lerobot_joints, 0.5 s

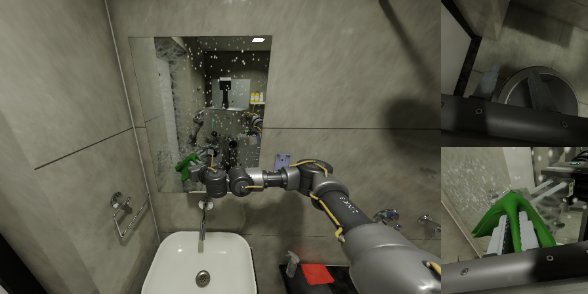R joints 87 39 -93 110 0 -65 -88, 716 -169 1360, 99 10 -10, 10 -99 0, 16. L joints -11 31 -64 89 24 -31 -148, 247 195 719, 50 -18 -85, -34 -94 0, 44. Torso joints 939. Base. Head -24 22. Camera 132 -37 1673, 85 -38 -37, -41 -91 0
{"right_j1.pos": 86.7, "right_j2.pos": 38.7, "right_j3.pos": -93.4, "right_j4.pos": 109.7, "right_j5.pos": 0.1, "right_j6.pos": -65.1, "right_j7.pos": -88.0, "right_grip.pos": 14, "left_j1.pos": -11.1, "left_j2.pos": 31.2, "left_j3.pos": -63.8, "left_j4.pos": 88.5, "left_j5.pos": 23.9, "left_j6.pos": -31.3, "left_j7.pos": -148.4, "left_grip.pos": 40, "t1.pos": 939.0, "forward.pos": 0.0, "left.pos": 0.0, "turn_left.pos": 0.0, "pan.pos": -24.0, "tilt.pos": 22.0}

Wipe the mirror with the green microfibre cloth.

{"right_j1.pos": 93.4, "right_j2.pos": 38.5, "right_j3.pos": -83.2, "right_j4.pos": 108.1, "right_j5.pos": -9.1, "right_j6.pos": -64.4, "right_j7.pos": -86.6, "right_grip.pos": 8, "left_j1.pos": -10.9, "left_j2.pos": 31.1, "left_j3.pos": -63.7, "left_j4.pos": 88.4, "left_j5.pos": 23.6, "left_j6.pos": -31.5, "left_j7.pos": -148.3, "left_grip.pos": 40, "t1.pos": 939.1, "forward.pos": 0.0, "left.pos": 0.0, "turn_left.pos": 0.0, "pan.pos": -23.9, "tilt.pos": 22.0}
